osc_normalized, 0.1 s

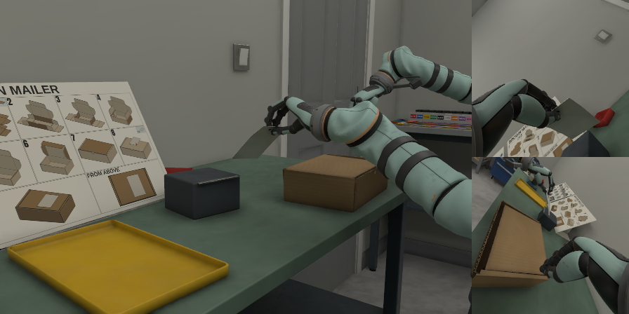R 468 -204 150, 8 12 -99, 57 81 14, 0, tips 11 41 102, 18 39 104, 2 41 104. L 525 143 175, 82 -16 -56, -55 10 -83, 0, tips 13 -35 104, 18 -43 104, 4 -46 104. Base. Camera 96 916 276, 55 -82 -18, -83 -56 0

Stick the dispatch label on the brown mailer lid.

[0.000, -0.002, 0.000, 0.000, 0.000, 0.000, 0.99, 0.000, 0.000, 0.000, 0.000, 0.000, 0.000, 0.000, 0.000, 0.000, -0.046, -0.161, 0.001, -0.003, -0.003, 0.044, 1.00, 0.000, 0.000, 0.000, 0.000, 0.000, 0.000, 0.000, 0.000, 0.000, 0.000, 0.000, 0.000]
